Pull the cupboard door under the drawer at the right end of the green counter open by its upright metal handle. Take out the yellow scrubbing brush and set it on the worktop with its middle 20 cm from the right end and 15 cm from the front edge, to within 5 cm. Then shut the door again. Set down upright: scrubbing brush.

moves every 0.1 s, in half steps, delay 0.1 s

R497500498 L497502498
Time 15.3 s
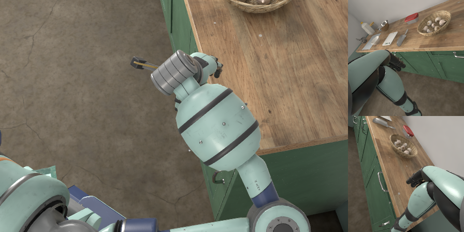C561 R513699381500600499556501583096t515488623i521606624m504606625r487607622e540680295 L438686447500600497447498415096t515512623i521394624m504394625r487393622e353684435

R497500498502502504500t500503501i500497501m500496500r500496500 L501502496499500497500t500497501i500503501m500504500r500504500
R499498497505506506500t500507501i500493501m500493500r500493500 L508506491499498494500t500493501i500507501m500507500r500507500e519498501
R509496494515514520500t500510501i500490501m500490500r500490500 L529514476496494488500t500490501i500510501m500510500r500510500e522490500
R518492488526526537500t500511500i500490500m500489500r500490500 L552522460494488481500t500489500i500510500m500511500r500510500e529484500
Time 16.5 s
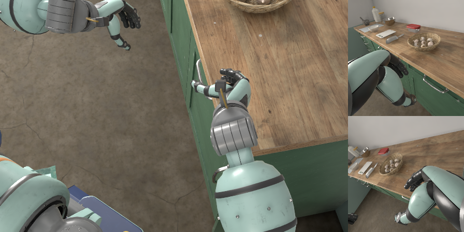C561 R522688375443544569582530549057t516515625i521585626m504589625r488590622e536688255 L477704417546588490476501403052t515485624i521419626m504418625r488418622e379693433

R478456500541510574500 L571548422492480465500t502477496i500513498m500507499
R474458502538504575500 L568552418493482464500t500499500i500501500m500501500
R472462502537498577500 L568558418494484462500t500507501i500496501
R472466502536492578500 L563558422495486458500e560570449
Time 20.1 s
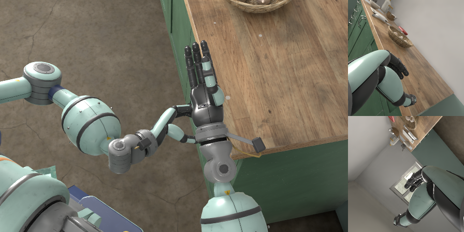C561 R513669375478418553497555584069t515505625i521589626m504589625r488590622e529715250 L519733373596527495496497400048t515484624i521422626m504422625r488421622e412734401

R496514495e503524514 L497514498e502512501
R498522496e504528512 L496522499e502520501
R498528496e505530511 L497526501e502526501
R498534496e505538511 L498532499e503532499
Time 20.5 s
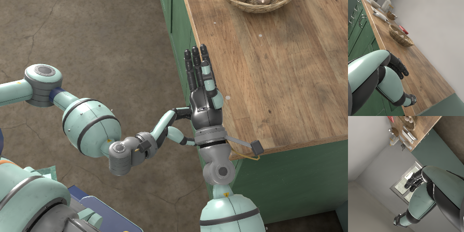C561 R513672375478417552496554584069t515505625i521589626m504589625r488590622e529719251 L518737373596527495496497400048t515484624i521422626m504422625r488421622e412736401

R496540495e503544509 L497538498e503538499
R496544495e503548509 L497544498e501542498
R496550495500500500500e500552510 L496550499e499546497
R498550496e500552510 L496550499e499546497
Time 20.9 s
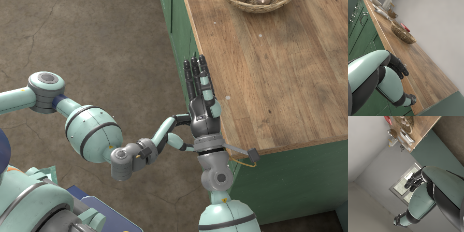C561 R513682375478418552496554584069t515505625i521589626m504589625r488590622e529727251 L519746373596527495496497400048t515484624i521422626m504422625r488421622e412745401

R498546496e502548511 L496546499e501542498
R496540495e503544509 L498540499e503540499
R496540495e503544509 L498540499e501540498
R497538498e505542511 L497538498e501538498
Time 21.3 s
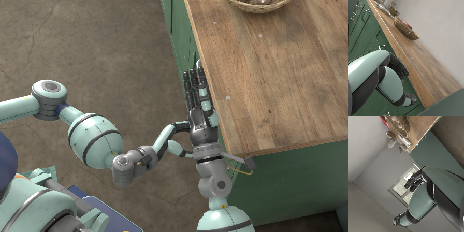C561 R513693375478418552496554584069t515505625i521589626m504589625r488590622e529740251 L519757373596527495496497400048t515484624i521422626m504422625r488421622e412757401

R497540498e503542509 L496538499e500538500
R498538496e503540509 L496538499e502536501
R496540495e503542507 L497540498e503538499
R496538495e504540508 L498538499e503538499
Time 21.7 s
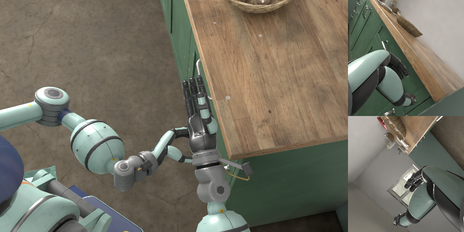C561 R513701375478418552496554584069t515505625i521589626m504589625r488590622e529747251 L518765373596527495496497400048t515484624i521422626m504422625r488421622e412763401

R498538496e503540509 L498538499e503538499
R498538496e503540509 L496538499e503538499
R495542497e503542509 L496540499e501540498
R495542497e503542509 L498540499e501540498
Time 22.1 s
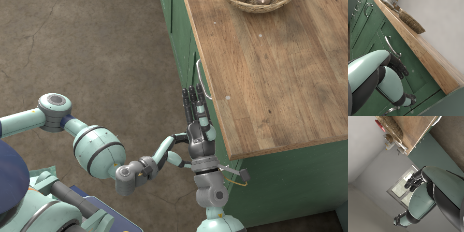C561 R513709375478418552496554584069t515505625i521589626m504589625r488590622e529755251 L518773373596527495496497400048t515484624i521422626m504422625r488421622e412772401

R498540496e503540509 L498540499e501538498
R498538496e504540508 L497538498e501538498
R498538496e504540508 L496538499e500540500
R497542498e504542508 L497542501e500542500
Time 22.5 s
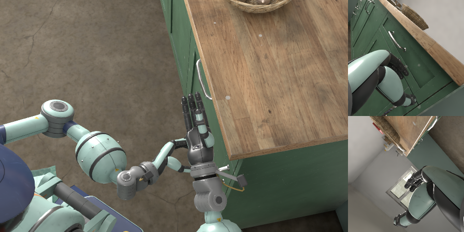C561 R513718375478417552496554584069t515505625i521589626m504589625r488590622e529764251 L518782373596527495496497400048t515484624i521422626m504422625r488421622e412781401

R497542498e504542508 L498542499e501540498
R498540496e503540507 L497540498e503538499
R496538495e503538507 L497538498e503538499
R495542497e503542507 L497540501e501540498
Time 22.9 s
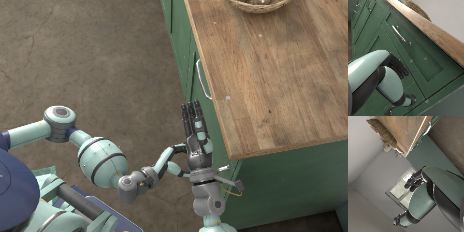C561 R513727375478418552496554584069t515505625i521589626m504589625r488590622e529773251 L518791373596527495496497400048t515484624i521422626m504422625r488421622e412790401

R497540498e503540507 L498540499e501540498
R498538496e504538508 L498538499e501538498
R498538496e503538507 L497538498e500540500
R497540498e503540507 L496540499e500540500
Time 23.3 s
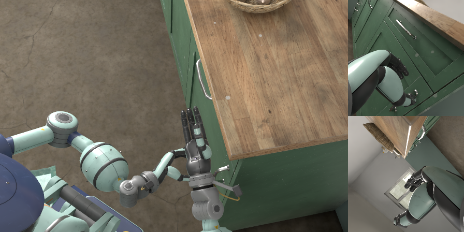C561 R513737375478418552496554584069t515505625i521589626m504589625r488590622e529784251 L518801373596527495495497400048t515484624i521422626m504422625r488421622e412801401

R497540498e503540507 L497540501e500540500
R497540498e503540507 L498538499e503538499
R498540496e503540507 L498540499e501540498
R498538496e504538505 L498538499e501538498
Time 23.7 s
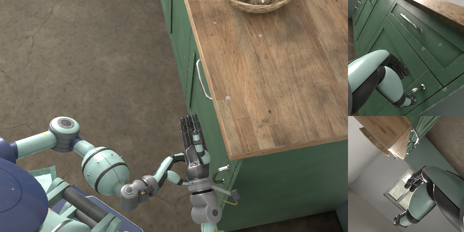C561 R513746375478418552496554584069t515505625i521589626m504589625r488590622e529793251 L518810373596527495496497400048t515484624i521422626m504422625r488421622e412810401

R495540497e503540507 L497538501e500540500
R495540497e503540507 L497538498e500540500
R498538496e503538507 L497540498e501540498
R498536496e504536505 L498538499e501538498
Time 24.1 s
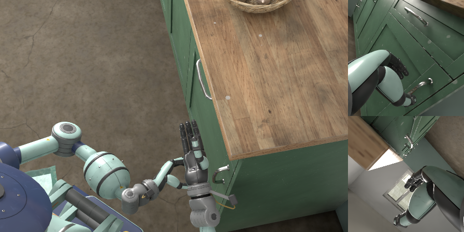C561 R513754375478418552496554584069t515505625i521589626m504589625r488590622e529802251 L518819373596527495496497400048t515484624i521422626m504422625r488421622e412818401

R497534498e504534508 L497534501e502536501
R497528498e507530507 L498526499e503532502
R497522498e505524506 L498520499e504526501
R498516496e504516505 L498514499e503518499
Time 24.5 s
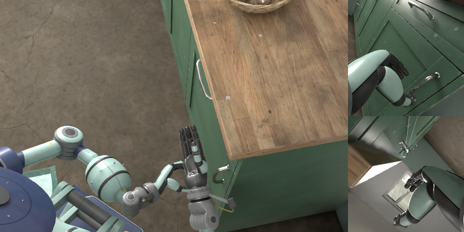C561 R513761375478418552496554584069t515505625i521589626m504589625r488590622e530808252 L518825373596527495496497400048t515484624i521422626m504422625r488421622e413825401

L498508499
R497504498
hold
L496502499
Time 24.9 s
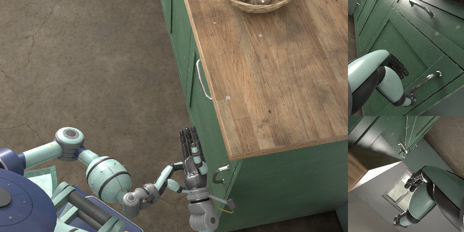C561 R513762375478418552496554584069t515505625i521589626m504589625r488590622e530809252 L518826373596527495496497400048t515484624i521422626m504422625r488421622e413826401

hold
hold
L509504501t500497500i500504500m500503500r500503500
L523506506t500495500i500503500m500501500r500504500
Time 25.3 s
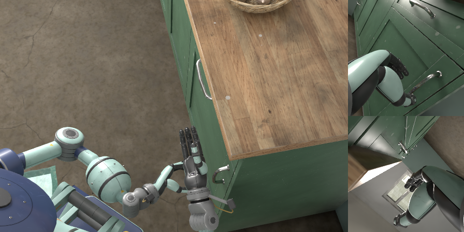C561 R513762375478418552496554584069t515505625i521589626m504589625r488590622e530809252 L519826373596527495496497400047t515484624i521423626m504422625r488422622e413826401

L544510511t501485498i500508499m500504499
L560514515t500498500i500501500m500502500e529488479
L566516517e534484475
L562516516t499506501e532486471
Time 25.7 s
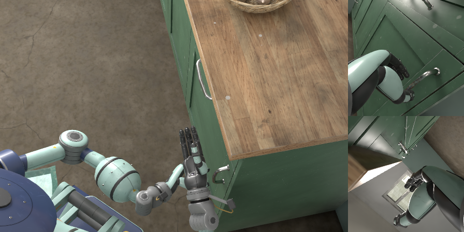C561 R513762375478418552496554584069t515505625i521589626m504589625r488590622e530809252 L532829376596527495496497400037t515478624i521427625m504425625r488425622e419824397

L544512511
L523508506t500499500i500502500m500502500r500502500
L507504500t500495500i500506500m500505500r500505500
Lt500494500m500505500r500505500
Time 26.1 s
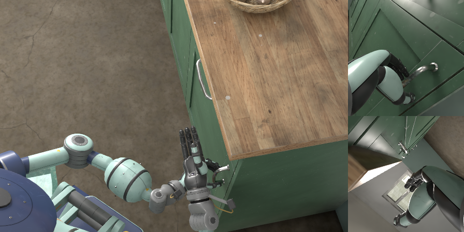C561 R513762375478418552496554584069t515505625i521589626m504589625r488590622e529809252 L539831377596527495496497400036t515479625i521428626m504427625r488427622e422823393

L497500501t500495500i500506500m500505500r500505500
Lt500495500i500506500m500505500r500505500
Lt500496500i500506500m500505500r500505500
Lt500495500i500506500m500505500r500505500
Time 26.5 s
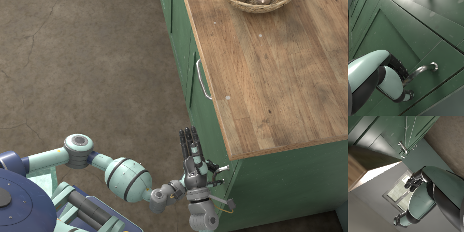C561 R513762375478418552496554584069t515505625i521589626m504589625r488590622e529809252 L539831377596527495496497400024t515473625i521435626m504433625r488433622e422823393

Lt500495500i500506500m500505500r500505500
Lt500495500i500506500m500505500r500505500
Lt500495500i500506500m500505500r500505500
Lt500495500i500506500m500505500r500505500
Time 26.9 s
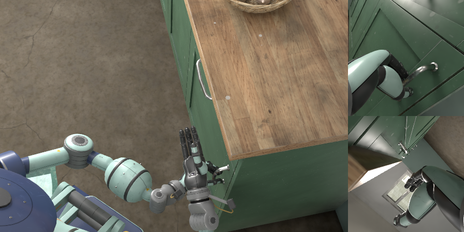C561 R513762375478418552496554584069t515505625i521589626m504589625r488590622e529809252 L539831377596527495496497400010t515466625i521443626m504440625r488439622e422823393

Lt500495500i500507500m500505500r500505500
Lt500495500m500505500r500505500
Lt500495500m500505500r500505500
Lt500498499i500503499m500501500r500506500
